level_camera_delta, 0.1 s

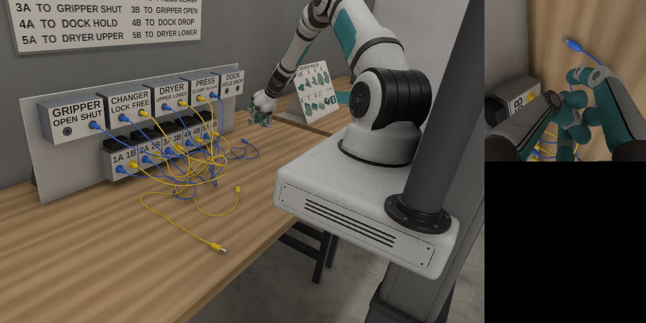R 85 470 1323, -36 87 33, 3 37 -93, 32, tips 0 29 98, 15 -5 147, 16 22 108, -10 13 147, 15 5 119. Base. Camera 593, 4 45 89, 100 -9 0

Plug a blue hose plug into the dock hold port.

R501544509504503498499t500499502i500500500m500500500r500500500l501501498 B500500500
